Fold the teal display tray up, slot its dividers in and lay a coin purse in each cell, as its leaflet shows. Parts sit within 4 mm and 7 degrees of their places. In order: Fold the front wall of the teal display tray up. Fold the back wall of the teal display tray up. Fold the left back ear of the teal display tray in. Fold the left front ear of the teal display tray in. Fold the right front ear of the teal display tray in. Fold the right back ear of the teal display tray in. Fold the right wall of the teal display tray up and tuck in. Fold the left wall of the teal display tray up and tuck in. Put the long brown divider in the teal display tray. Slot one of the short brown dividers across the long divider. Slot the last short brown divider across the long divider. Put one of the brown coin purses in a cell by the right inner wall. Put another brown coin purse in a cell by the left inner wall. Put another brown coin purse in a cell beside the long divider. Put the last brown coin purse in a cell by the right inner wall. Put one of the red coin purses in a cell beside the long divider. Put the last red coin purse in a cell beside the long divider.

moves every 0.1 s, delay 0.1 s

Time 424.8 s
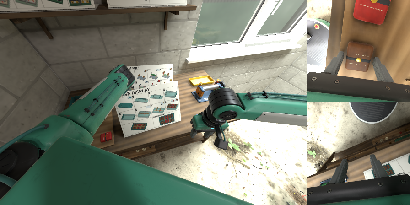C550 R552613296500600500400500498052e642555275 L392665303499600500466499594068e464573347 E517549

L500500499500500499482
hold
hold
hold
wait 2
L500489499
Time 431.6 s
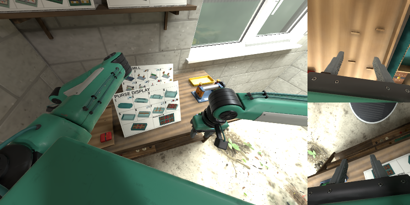C550 R552613296500600500400500498052e642555275 L378654342500600501472499596068e462560349 E517549

L492500452
L491500453
L491500453
L492501455e476507502
L493502462
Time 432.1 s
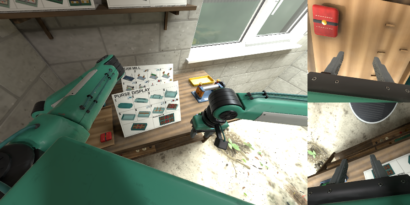C550 R552613296500600500400500498052e642555275 L373654318500600501472499596068e452564350 E517549

L494503469
L495503474
L496505474
L496505474
L495504475
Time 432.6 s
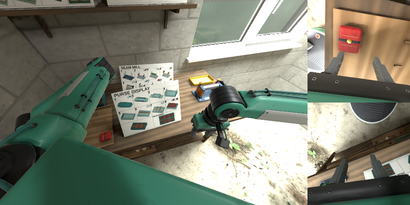C550 R552611296500600500400500498052e642554275 L370654301500600500472500596068e441567350 E517549

L497502484
hold
L501499498
hold
L500500499
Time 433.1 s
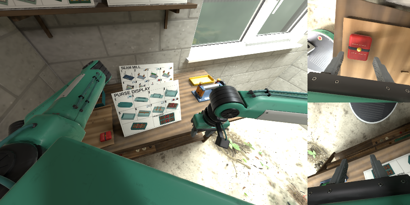C550 R552611296500600500400500498052e642554275 L369656295500600500472500596068e436570350 E517549

L498507498499499502500
L497514497499499504500
L496517497499499505500
L496516497499500504500
L497510497
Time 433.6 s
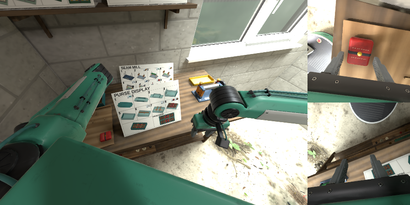C550 R552611296500600500400500498052e642554275 L368661294496600499471500596068e437574349 E517549

L499503499500500501500
hold
hold
L500499498500500500482
hold
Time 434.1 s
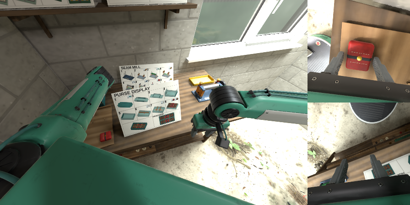C550 R552611296500600500400500498052e642554275 L367663294493600498471500596068e438576349 E517549

L500499499
hold
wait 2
L501490499
L501479501
L501472512
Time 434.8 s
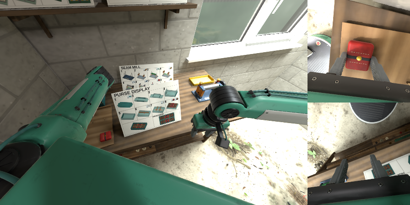C550 R552611296500600500400500498052e642554275 L367662294493600498471500596055e438575349 E517549

L501471524
L500479534
L499488539
L498494542
L498495542
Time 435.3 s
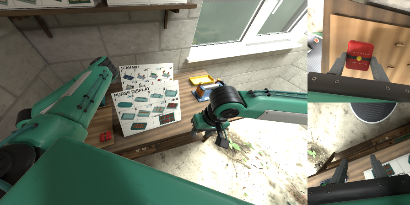C550 R552611296500600500400500498052e642554275 L367651308493600498471500596055e446565350 E517549

L497497544
L498498548
L498500550
L498500550
L498500549
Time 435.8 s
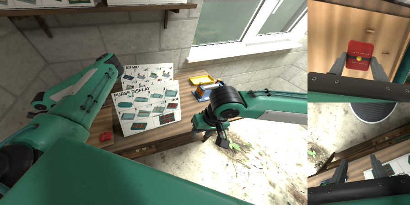C550 R552611296500600500400500498052e642554275 L365650333494600498471500596055e454562350 E517549

L497499550
L497499550
L498499550
L499500550
L498500549
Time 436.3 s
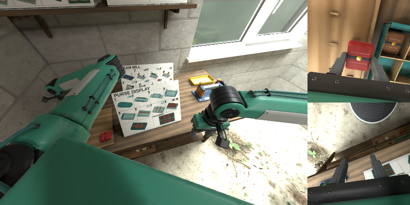C550 R552611296500600500400500498052e642554275 L364650359494600498471500596055e454563350 E517549

L498499550
L498499550501501500500
L498499550
L497499547
L498500536
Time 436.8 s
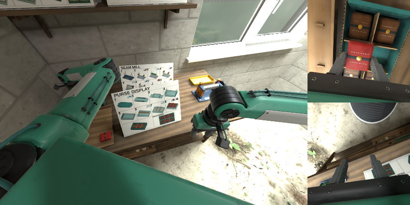C550 R552611296500600500400500498052e642554274 L363650386494600498471501596055e447567350 E517549

L499502523
L499503516
L499503514
L500501509
hold
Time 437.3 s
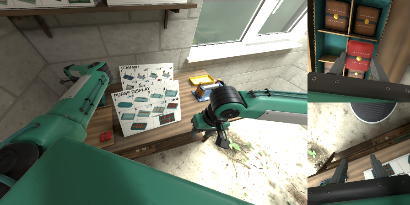C550 R552611296500600500400500498052e642554274 L362652400494600498471500596055e439571350 E517549

hold
hold
hold
hold
L500503498
L500507498
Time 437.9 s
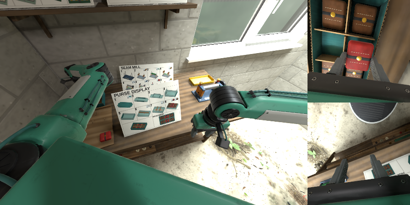C550 R552611296500600500400500498052e642554274 L362652401494600498471500596055e438572349 E517549

L500509497500501500500
L500508498
L501504498
L501500498
hold
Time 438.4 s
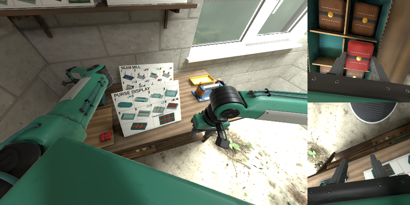C550 R552611296500600500400500498052e642554274 L362657401494600498472500596055e438574349 E517549

hold
hold
L500498499500500500515
L500498499500500500513
hold
hold
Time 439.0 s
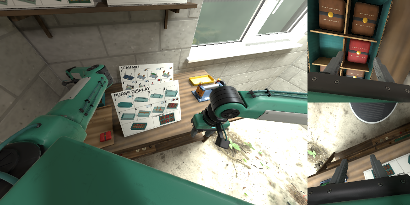C550 R552611296500600500400500498052e642554274 L362657401494600498472500596070e437574349 E517549

hold
hold
L502494498
L504489495
L512485483
L521486470501499500500
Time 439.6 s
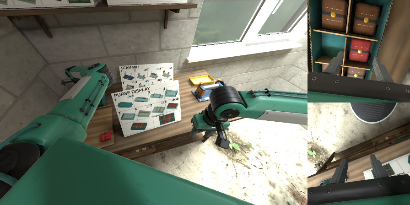C550 R552611296500600500400500498052e642554274 L363654399494600498472500596068e439573349 E517549

L528490463501499499500e541482500
L529495461500499499500
L529499461
L529501460499499499500
L529500461
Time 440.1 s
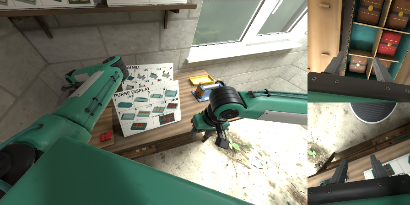C550 R552612296500600500400500498052e642554275 L377652381495600499471499596068e459565349 E517549

L529500460
L529500460500500499500
L529499460500499498500
L528500460
L528501461
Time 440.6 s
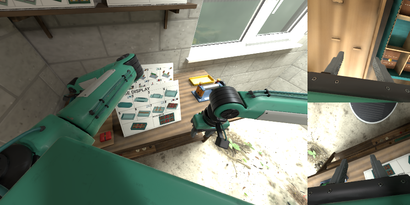C550 R552612296500600500400500498052e642554275 L392652361497600500470499595068e476560345 E517549

L528501461500500499500e526493489
L528500461
L528499461500499499500
L528500461
L527500461499499498500
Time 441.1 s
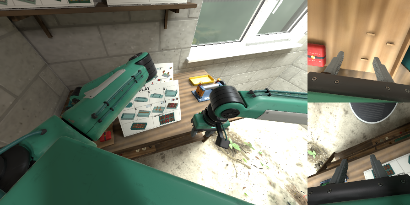C550 R552611296500600500400500498052e642554275 L406652341498600500469499595068e490556339 E517549

L526501462e521498487
L522502469500500499500e513490491
L517504475e506486495
L514505479500500499500
L513505479e503492497
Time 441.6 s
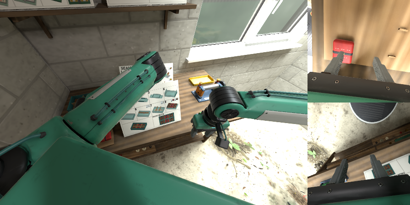C549 R552612296500600500400500498052e642554275 L418653325499600500468499595068e498553334 E517549

L514504479e500486499
L513504481
L508503487
hold
hold
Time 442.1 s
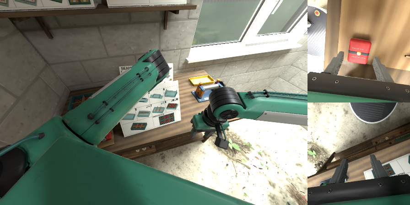C549 R552612296500600500400500498052e642555275 L424656316499600500468500595068e500551332 E517549

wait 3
L499500499
hold
hold
L499500500
hold
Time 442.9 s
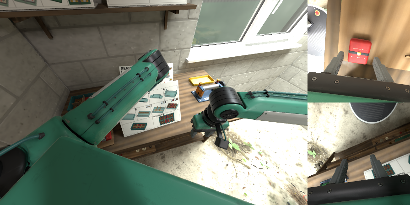C550 R552612296500600500400500498052e642555275 L424657316500600500468500595068e500551332 E517549

hold
L499507499
L499514499
L499518499500499500500
L499516499
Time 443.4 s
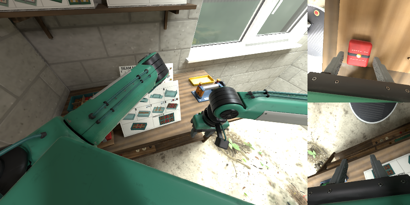C550 R552612296500600500400500498052e642555275 L424661316500600500468500595068e500554333 E517549

L500510499
hold
hold
hold
L499500499500500499482
hold
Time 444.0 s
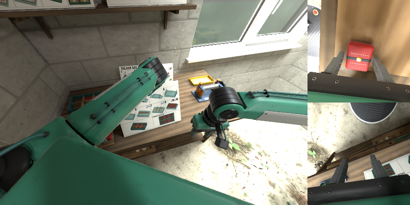C550 R552612296500600500400500498052e642555275 L424664316499600500467500595068e500558333 E517549

hold
hold
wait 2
L499490499e500489500
L497480501
L490472507
